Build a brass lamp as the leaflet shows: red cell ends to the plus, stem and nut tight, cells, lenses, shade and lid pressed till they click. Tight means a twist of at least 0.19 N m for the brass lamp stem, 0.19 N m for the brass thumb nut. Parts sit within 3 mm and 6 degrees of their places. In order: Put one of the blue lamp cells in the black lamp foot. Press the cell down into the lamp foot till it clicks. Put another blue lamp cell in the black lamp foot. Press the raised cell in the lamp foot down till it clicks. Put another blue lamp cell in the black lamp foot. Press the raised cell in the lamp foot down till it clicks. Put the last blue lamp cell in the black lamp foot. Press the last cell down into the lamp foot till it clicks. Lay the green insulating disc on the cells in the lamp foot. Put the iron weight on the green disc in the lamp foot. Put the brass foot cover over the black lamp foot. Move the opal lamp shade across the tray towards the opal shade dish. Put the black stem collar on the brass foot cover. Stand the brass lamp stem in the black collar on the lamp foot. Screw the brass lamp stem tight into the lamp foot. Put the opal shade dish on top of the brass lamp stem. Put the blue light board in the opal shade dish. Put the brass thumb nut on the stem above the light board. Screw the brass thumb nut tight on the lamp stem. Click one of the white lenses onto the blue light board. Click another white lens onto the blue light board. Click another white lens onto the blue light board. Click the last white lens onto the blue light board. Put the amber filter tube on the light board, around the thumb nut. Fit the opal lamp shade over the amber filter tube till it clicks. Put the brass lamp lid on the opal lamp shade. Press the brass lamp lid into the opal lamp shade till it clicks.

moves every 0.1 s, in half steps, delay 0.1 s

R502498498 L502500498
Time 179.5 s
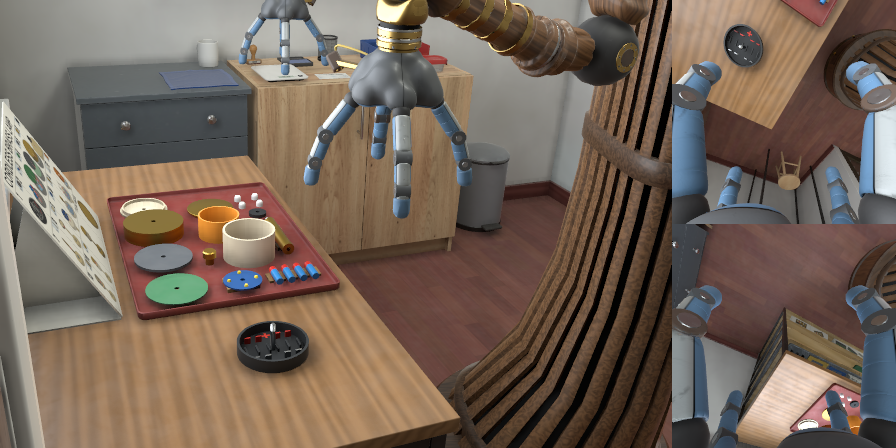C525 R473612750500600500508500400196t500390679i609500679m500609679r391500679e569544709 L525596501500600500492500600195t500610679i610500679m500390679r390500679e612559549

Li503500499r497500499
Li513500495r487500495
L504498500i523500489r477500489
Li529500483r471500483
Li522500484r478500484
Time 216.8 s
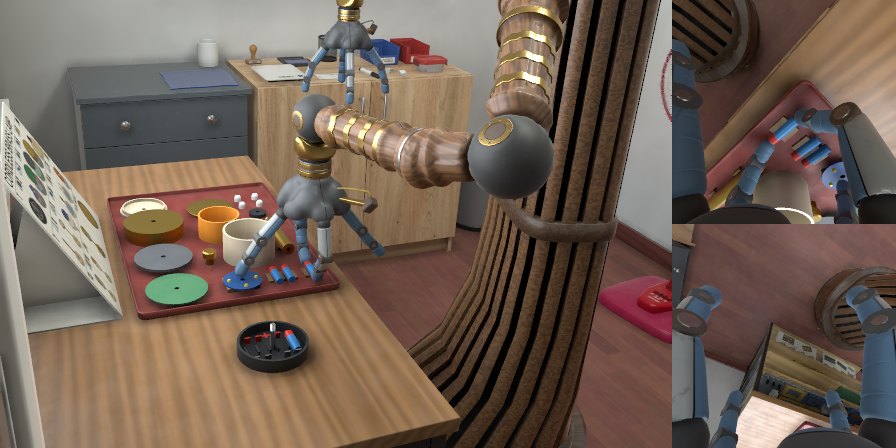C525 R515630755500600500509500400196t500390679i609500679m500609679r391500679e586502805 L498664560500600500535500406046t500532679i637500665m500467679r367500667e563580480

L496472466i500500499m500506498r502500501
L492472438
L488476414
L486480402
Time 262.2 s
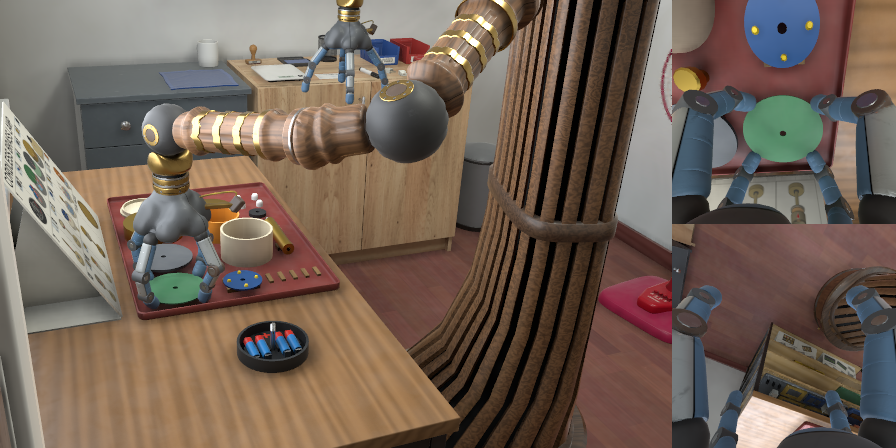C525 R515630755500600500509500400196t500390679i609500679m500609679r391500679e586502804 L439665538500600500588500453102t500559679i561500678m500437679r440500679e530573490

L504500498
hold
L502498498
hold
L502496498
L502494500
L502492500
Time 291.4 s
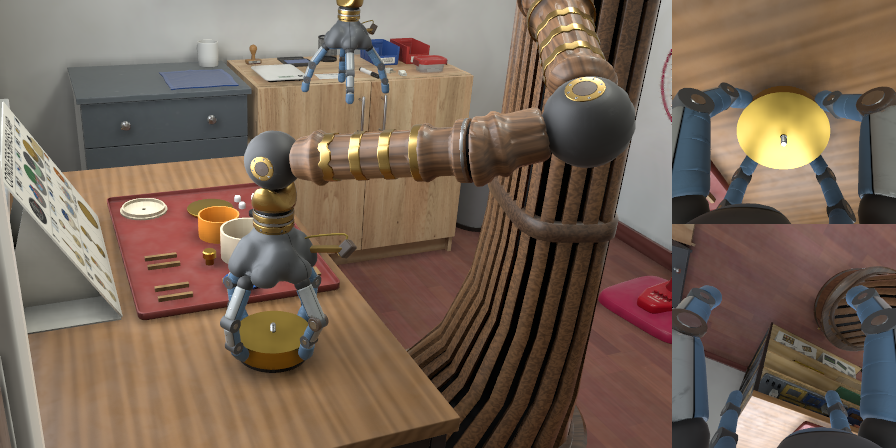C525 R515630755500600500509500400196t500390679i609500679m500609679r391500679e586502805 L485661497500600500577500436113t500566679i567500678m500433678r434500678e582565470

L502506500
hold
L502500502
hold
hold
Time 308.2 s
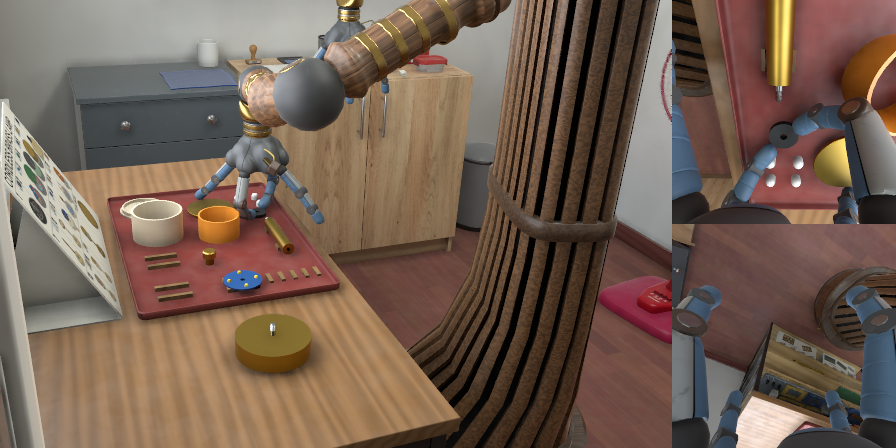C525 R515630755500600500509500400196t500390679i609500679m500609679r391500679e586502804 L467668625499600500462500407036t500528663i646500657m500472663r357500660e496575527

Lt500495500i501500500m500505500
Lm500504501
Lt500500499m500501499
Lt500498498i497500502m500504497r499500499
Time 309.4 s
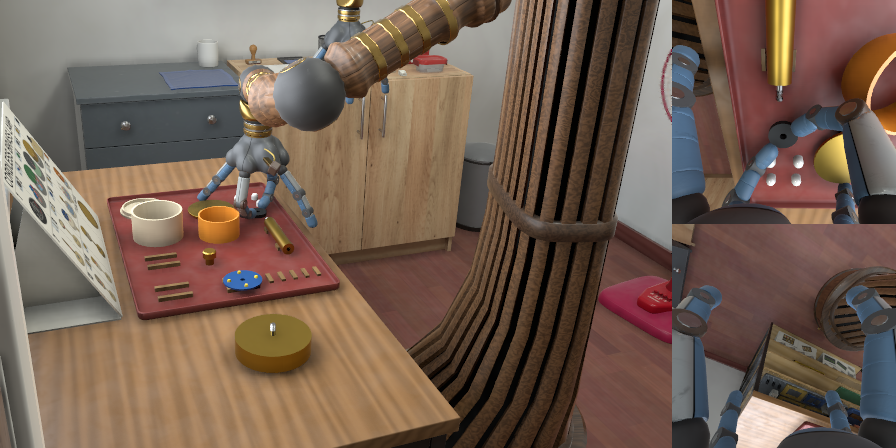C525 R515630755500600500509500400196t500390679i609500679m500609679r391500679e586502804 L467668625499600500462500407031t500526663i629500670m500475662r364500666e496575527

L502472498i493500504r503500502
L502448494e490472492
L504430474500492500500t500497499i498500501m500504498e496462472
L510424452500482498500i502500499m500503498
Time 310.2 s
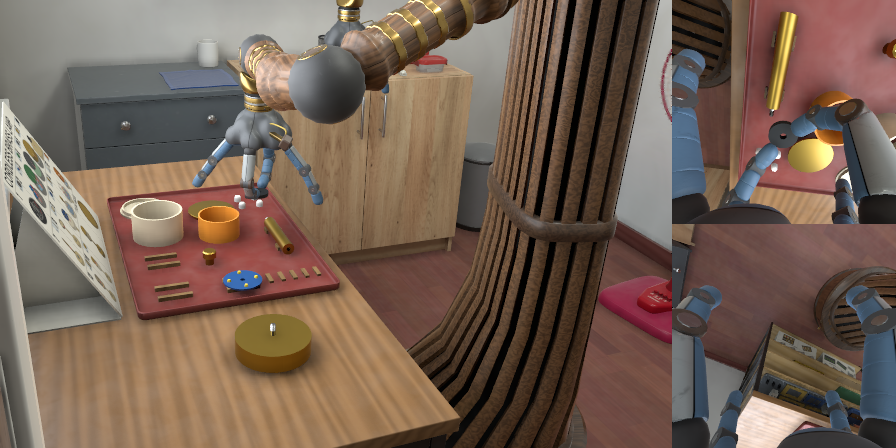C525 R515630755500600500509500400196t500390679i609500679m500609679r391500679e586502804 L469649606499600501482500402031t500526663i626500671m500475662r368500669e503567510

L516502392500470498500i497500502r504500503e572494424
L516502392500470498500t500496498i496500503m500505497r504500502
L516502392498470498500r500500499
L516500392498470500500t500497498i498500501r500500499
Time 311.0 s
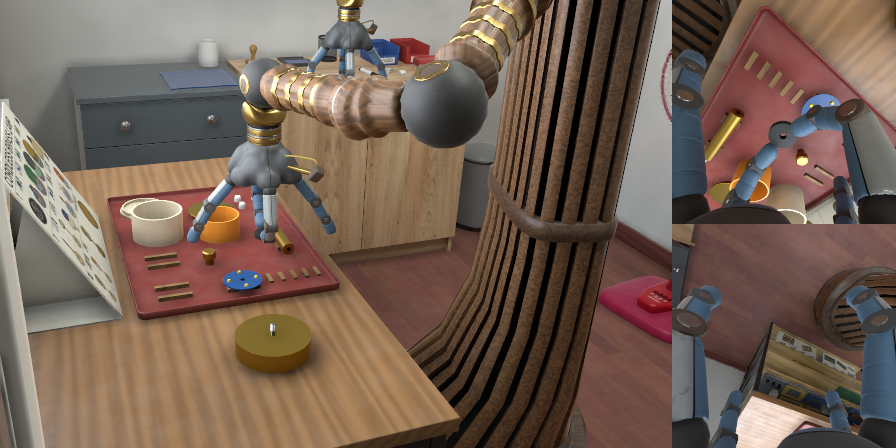C525 R515630755500600500509500400196t500390679i609500679m500609679r391500679e586502804 L476650558500600501527501404031t500525663i626500672m500475663r373500671e540564480

L516502392498470500500e580488466
L516500392498470500500e576488472
L516500392498470500500i501500499r498500499e574488476
L516502392500470500500e570486480
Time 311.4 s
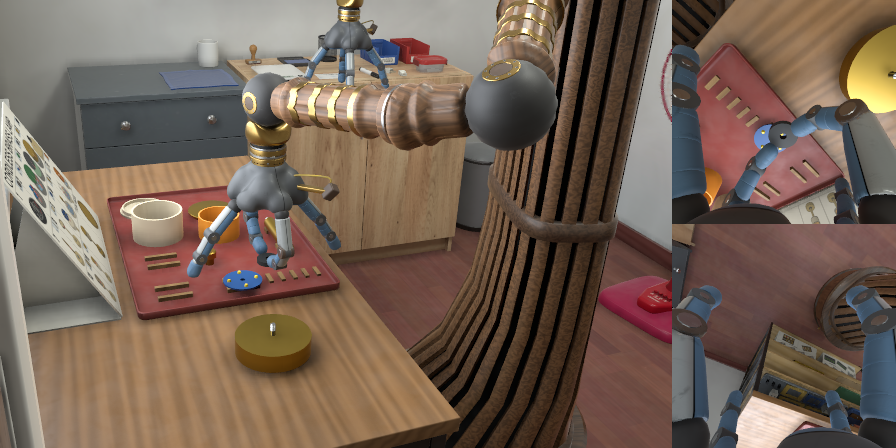C525 R515630755500600500509500400196t500390679i609500679m500609679r391500679e586502804 L479651535500600500549500413031t500525663i630500670m500475663r370500669e558561472

L514502394500470500500e566490484
L514502394498472500500
L516504396498472500500
L516506406500474500500
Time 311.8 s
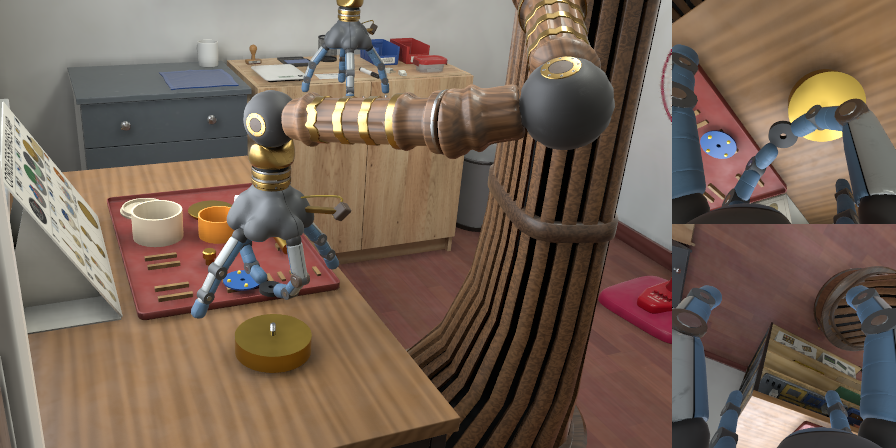C525 R515630755500600500509500400196t500390679i609500679m500609679r391500679e586502804 L483651511500600500567500426031t500525663i631500669m500475663r368500668e574559469

L512512428500480500500
L508516454498488500500
L504510480
hold
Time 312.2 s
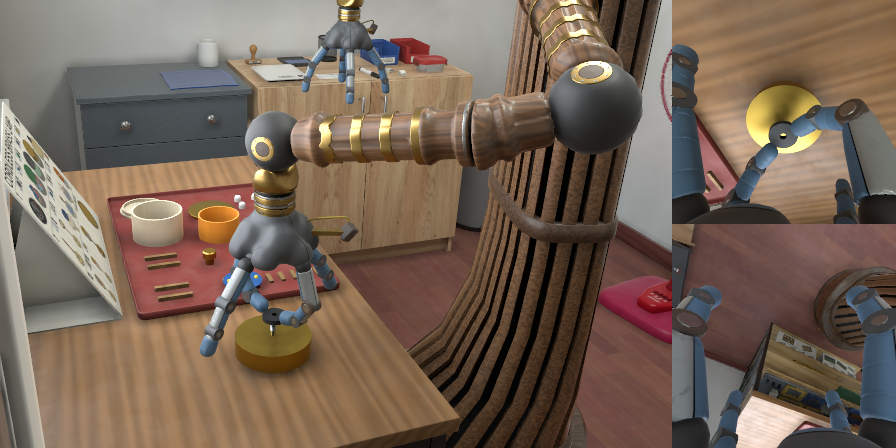C525 R515630754500600500509500400196t500390679i609500679m500609679r391500679e586502804 L485654497500600500576500435031t500525663i631500669m500475663r369500668e582560468

hold
L502498500
hold
L500500500
L498502500
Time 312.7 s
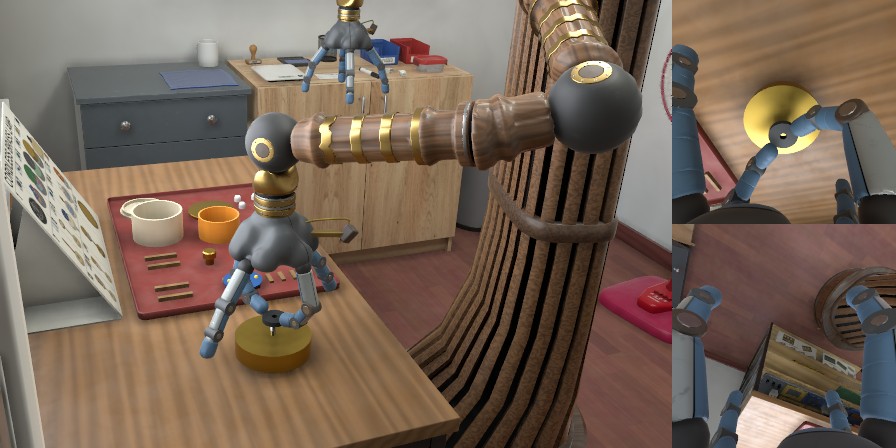C525 R515630755500600500509500400196t500390679i609500679m500609679r391500679e586502804 L485654497500600500576500435031t500525663i631500669m500475663r369500668e582560468

L500504500
L502506502
L502508502e498500500
L502506500e496498500
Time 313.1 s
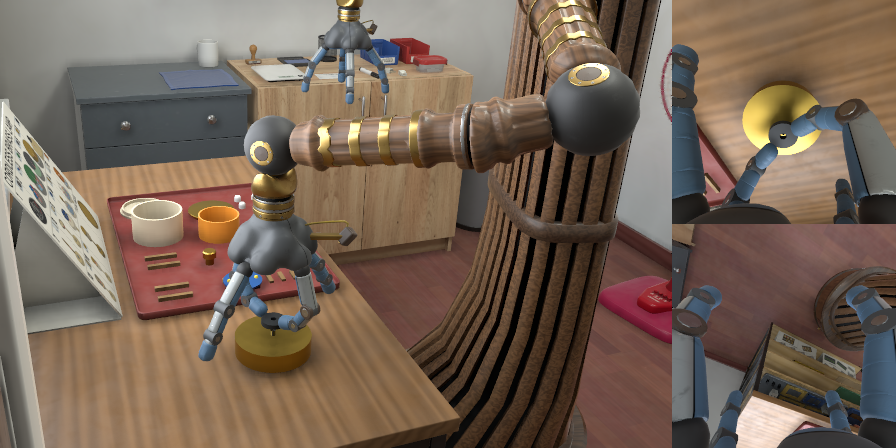C525 R515630755500600500509500400196t500390679i609500679m500609679r391500679e586502804 L484656497500600500576500435031t500525663i631500669m500475663r369500668e582560468

L502502500
hold
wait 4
L502500502
hold
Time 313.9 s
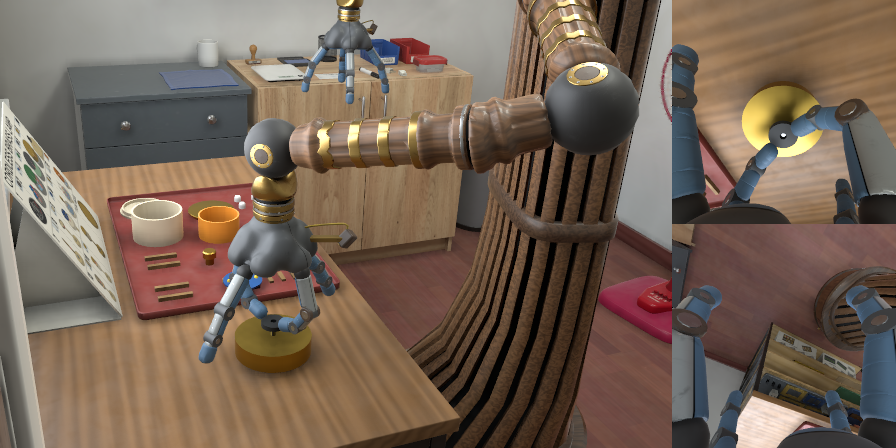C525 R515630755500600500509500400196t500390679i609500679m500609679r391500679e586502804 L484657497500600500576500435031t500525663i631500669m500475663r369500668e581560468

hold
hold
L502504500
L502508500
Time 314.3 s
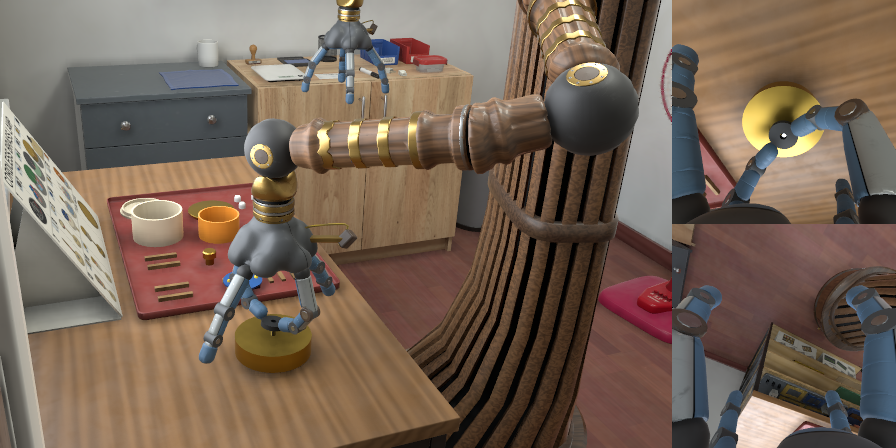C525 R515630755500600500509500400196t500390679i609500679m500609679r391500679e586502804 L484657497500600500576500435031t500525663i631500669m500475663r369500668e581560469

L500510500
L500510500
hold
hold
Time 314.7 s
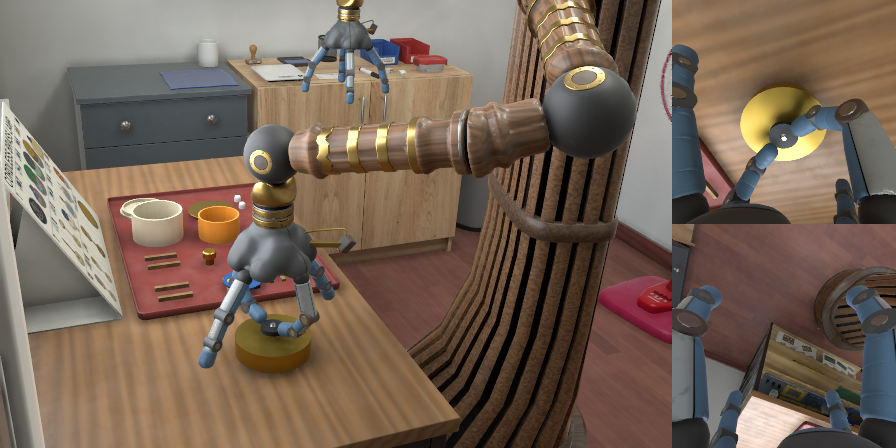C525 R515630755500600500509500400196t500390679i609500679m500609679r391500679e586502804 L484659497500600500576500435031t500525663i631500669m500475663r369500668e581561469

hold
L500502500i499500501m499504498r501500501
L500502498t500497499i497500502m499505498r503500502
Li495500503m499505497r505500503
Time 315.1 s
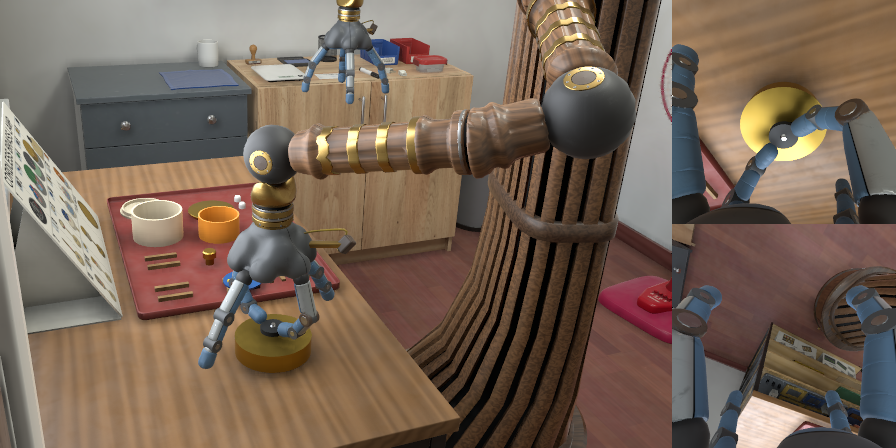C525 R515630755500600500509500400196t500390679i609500679m500609679r391500679e586502804 L484659497500600500576500435031t500526663i631500669m500475662r369500669e581561469

L504500498t500496498r505500503
Li495500503r506500503
L506500500i495500502r505500503
L504500502t500498498i498500501m499504498r502500501
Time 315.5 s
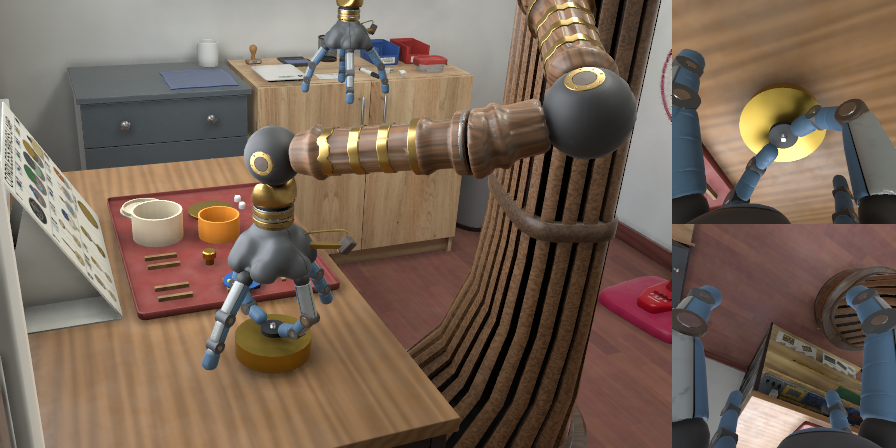C525 R515630755500600500509500400196t500390679i609500679m500609679r391500679e586502804 L484659497500600500576500435031t500525663i625500673m500475662r375500673e581562469

L502498504t500498499i503500498m500503499r497500498
Li506500497r495500497
L500498502i506500497r494500497
L498498500i504500497r495500497
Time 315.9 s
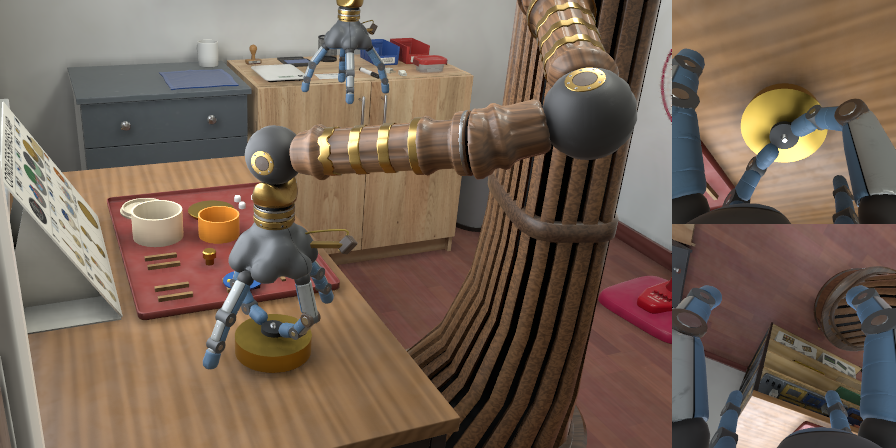C525 R515630755500600500509500400196t500390679i609500679m500609679r391500679e586502804 L485659497500600500576500435031t500525663i627500671m499475663r373500671e581562469

L498498500
L498498498
L502500498
L504500500
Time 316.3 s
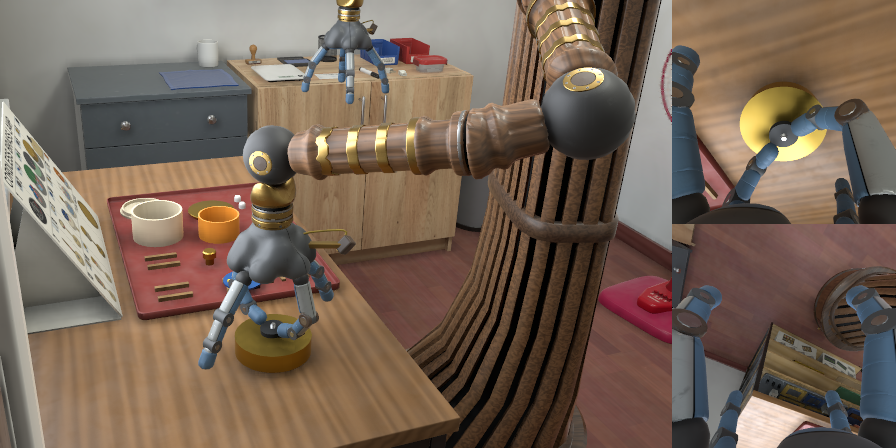C525 R515630755500600500509500400196t500390679i609500679m500609679r391500679e586502804 L484659497500600500576500435029t500525663i630500669m500476662r369500669e581562469

Lt500498499i501500500m500502499
hold
Lt500500501i515500489m500500501r485500489
Lt500499500i510500493m500502500r489500493
Li503500498r498500498
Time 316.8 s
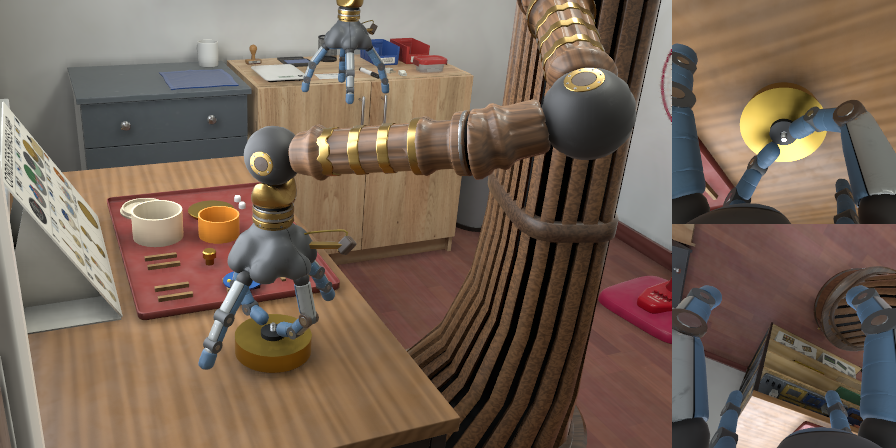C525 R515630755500600500509500400196t500390679i609500679m500609679r391500679e586502804 L484659497500600500576500435025t500523662i634500667m500478662r365500666e581562469

Lt500498499i494500505r503500503
Li493500506m500502499r505500504
L502500500t500501501i508500493m500498501r492500494
L502506500i510500492
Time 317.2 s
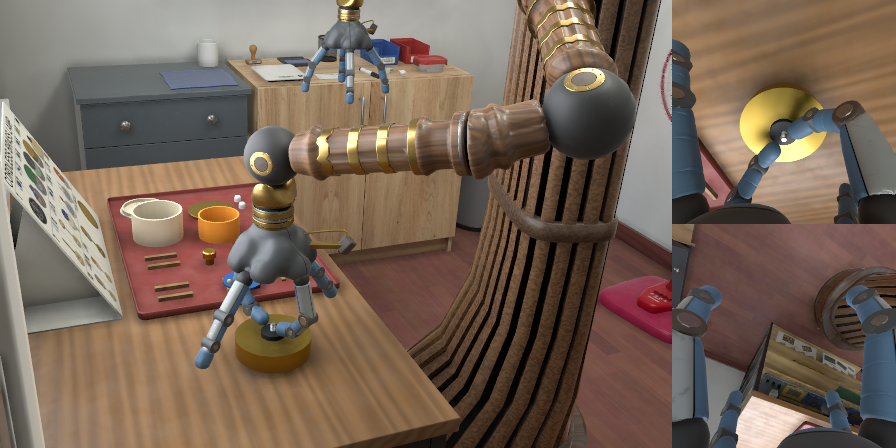C525 R515630755500600500509500400196t500390679i609500679m500609679r391500679e586502804 L484659497500600500576500435021t500521662i636500666m500480661r362500664e581562469

L502508500t500505501m500494501
L500504500t500510500m500489501r497500497
Lt500513502m500487501
Lt500510501m501489501r497500497
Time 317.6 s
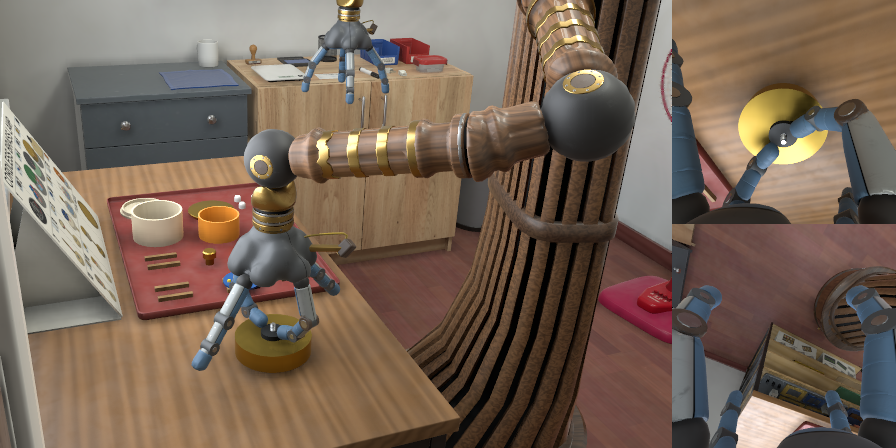C525 R515630755500600500509500400196t500390679i609500679m500609679r391500679e586502804 L484661497500600500576500435032t500526662i645500658m500475662r356500660e581562469

Lt500503500m500496500
hold
Lm500501500
Lt500499500
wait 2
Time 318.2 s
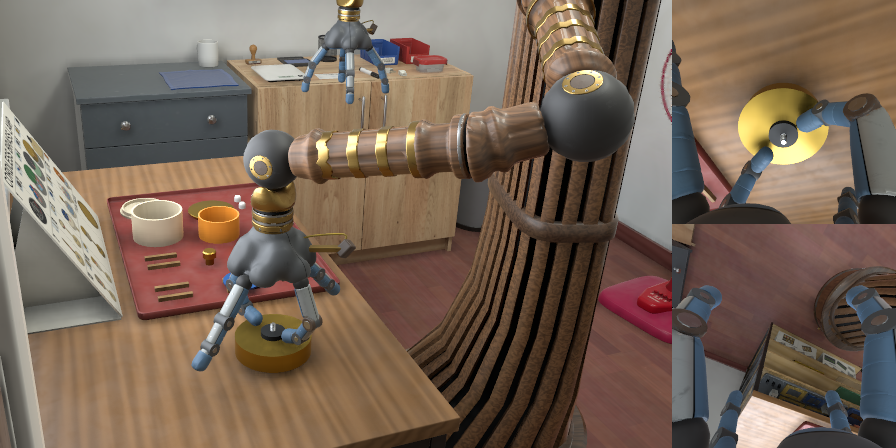C525 R515630755500600500509500400196t500390679i609500679m500609679r391500679e586502804 L484661497500600500576500435048t500534663i646500658m500466663r357500660e581563469

L502482512500494500500
L502468526500486500500
L500468544500476500500
L500476558500468500500
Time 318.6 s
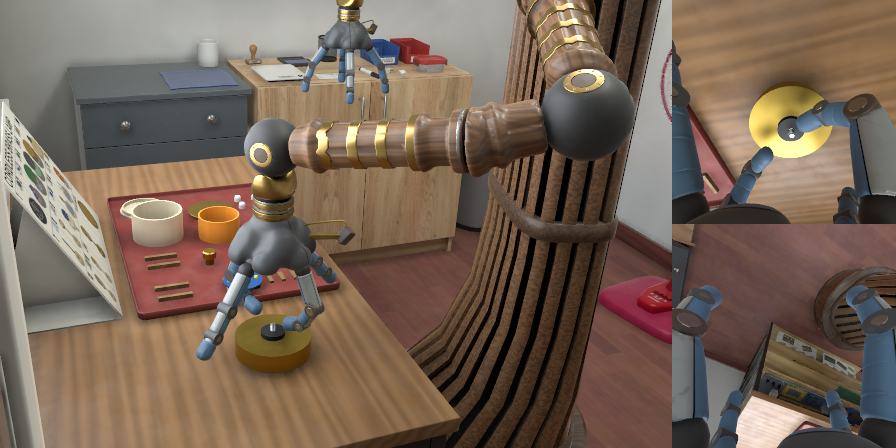C525 R515630755500600500509500400196t500390679i609500679m500609679r391500679e586502804 L484656501500600500581500441048t500534663i646500658m500466663r357500660e581562469

L498480562500466500500
L500484564502466500500e480520510
L500486564502466500500
L500488564500466500500
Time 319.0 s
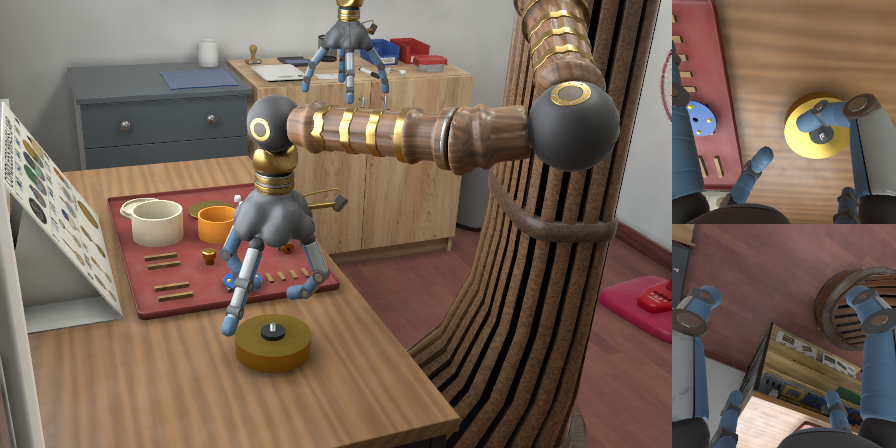C525 R515630755500600500509500400196t500390679i609500679m500609679r391500679e586502805 L483652515500600500594500465048t500534663i646500658m500466663r357500660e578566471

L500488564500466500500
L498486564500466500500
L498486564500466500500
L500490560502468500500
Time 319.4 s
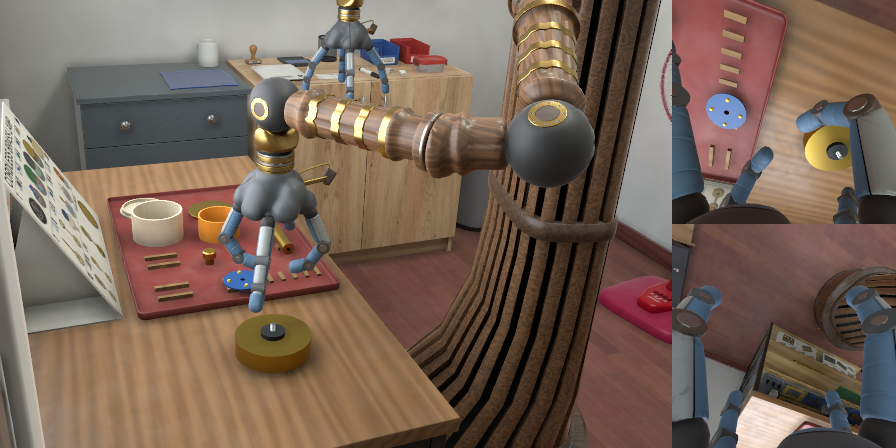C525 R515630755500600500509500400196t500390679i609500679m500609679r391500679e586502805 L483649529500600499600500491048t500534663i646500658m500466663r357500660e573574475

L502494536502480500500
L502496510
L502498500
hold
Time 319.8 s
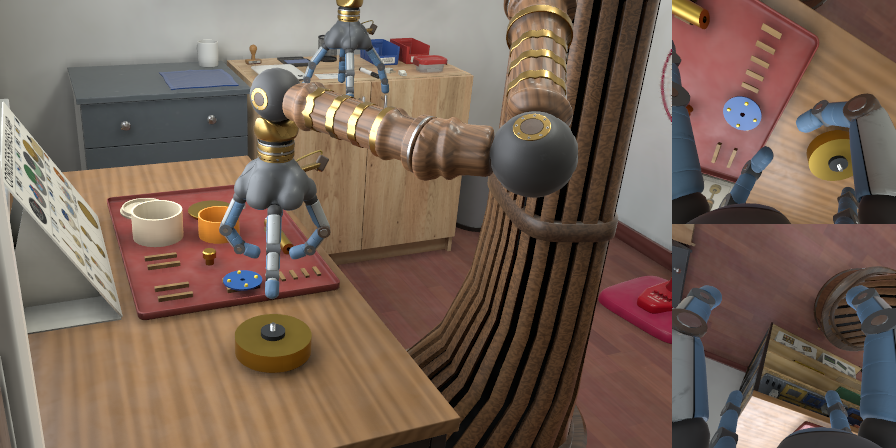C525 R515630755500600500509500400196t500390679i609500679m500609679r391500679e586502805 L482648535500600500600500504048t500534663i646500658m500466663r357500660e569578478

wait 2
Lt500503503i498500502m500497503r498500498
Lt500515510i490500508m500481513r506500505
Lt500544518i477500516m500454519r517500512
Lt500560514i472500517m500439513r526500515
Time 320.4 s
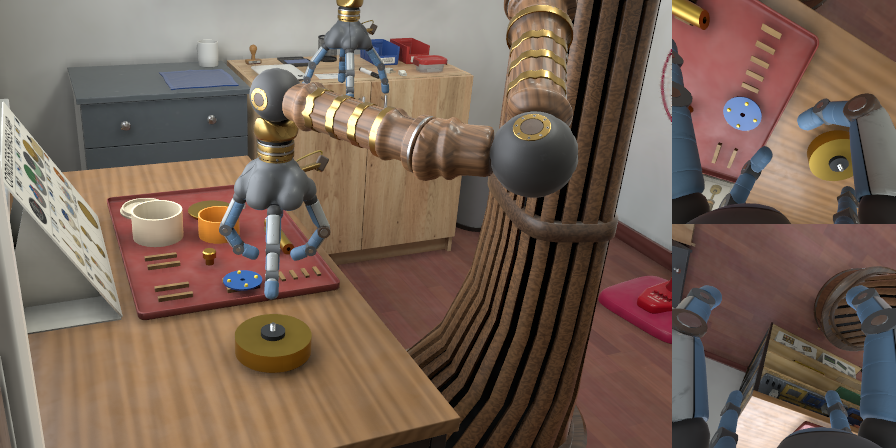C525 R515630755500600500509500400196t500390679i609500679m500609679r391500679e586502805 L482648535500600500600500504059t500539668i643500660m500460668r359500662e569578478

Lt500550504i474500512m500446502
Lt500528497i485500506m500468496r511500504
Lt500514497m500486497r507500502
Lt500508499i498500501
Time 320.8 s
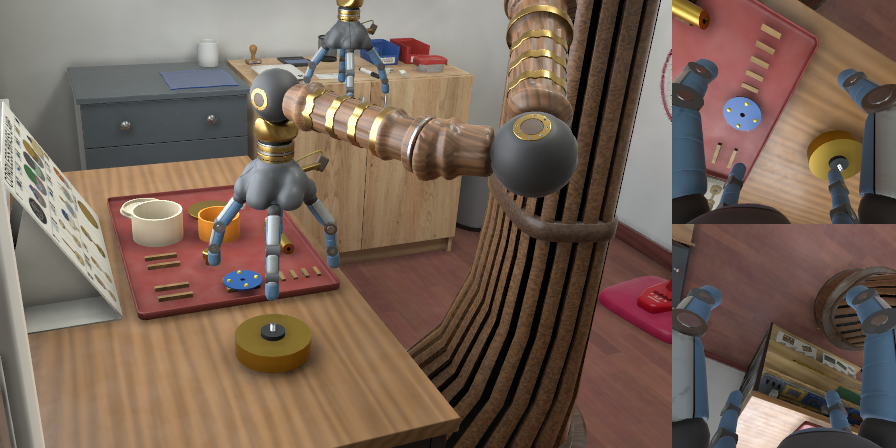C525 R515630755500600500509500400196t500390679i609500679m500609679r391500679e586502805 L482648535500600500600500503187t500602680i612500678m500395680r385500677e569578478

hold
L502500502t500497500i497500500m500501500r503500500
L502500518500490500500t500487500i492500500m500507500r508500500e486504504
L500498540500478500500i488500500m500512500r512500500
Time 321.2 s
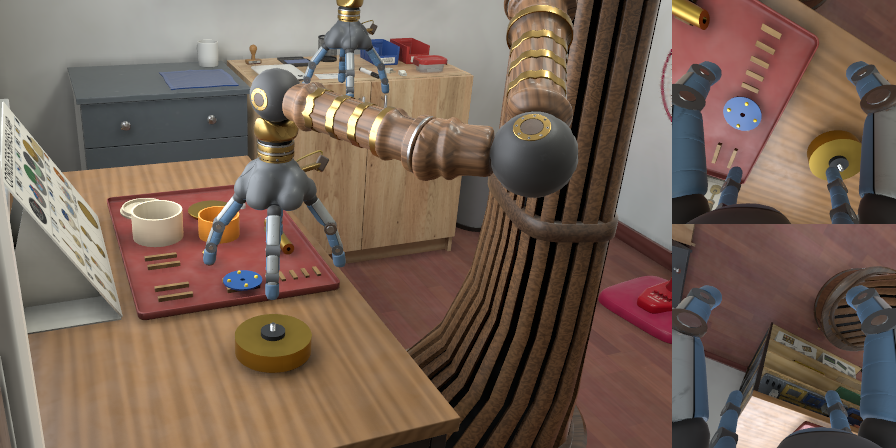C525 R515630755500600500509500400196t500390679i609500679m500609679r391500679e586502805 L482648536500600500600500504195t500609679i609500679m500391679r390500679e569578478

L498498564500466500500t500492499i488500500m500511499r512500500
L498500580500456500500t500495500i488500500m500511500r511500500
L498500592500452500500t500495500i488500500m500511500r511500500e448544542
L498500596500448500500t500495500i488500500m500512500r511500500e434520534
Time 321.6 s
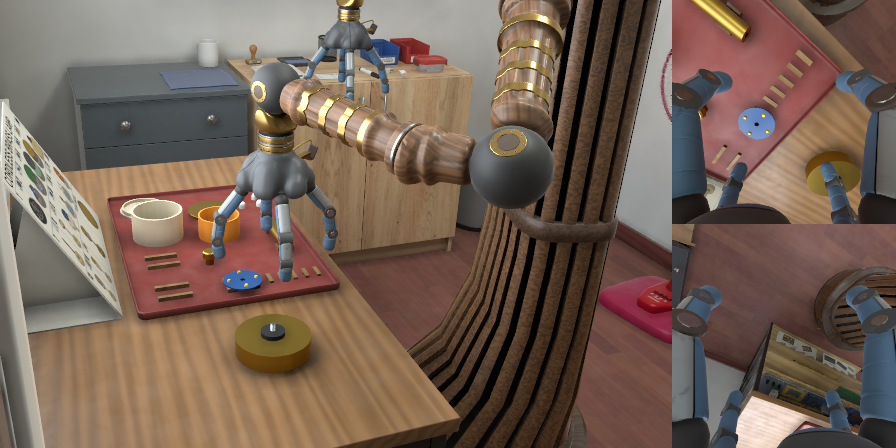C525 R515630755500600500509500400196t500390679i609500679m500609679r391500679e586502804 L482648549500600500596500528171t500595679i594500679m500405679r405500679e563586483

L498500598500448500500t500494500i488500500m500511500r511500500e422502528
L498500598500448502500t500493500i488500500m500511500r511500500e422502532
L500500596500448502500t500492500i488500500m500512500r511500500e426506540
L500500596502448500500t500491500i488500500m500512500r512500500e426506546
